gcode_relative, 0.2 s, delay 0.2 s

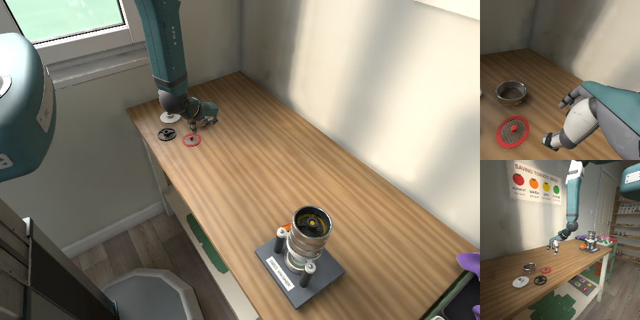R 476 288 106, -4 28 -96, 98 19 2, 39, tips 15 9 124, 15 84 126, 7 44 74. Camera 259 -436 718, 30 62 -72, 90 -43 0

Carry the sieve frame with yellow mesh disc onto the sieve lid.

G91 G1 X15.7 Y-29.7 Z14.8 A-0.9 B-0.7 C-2.2 S39.4
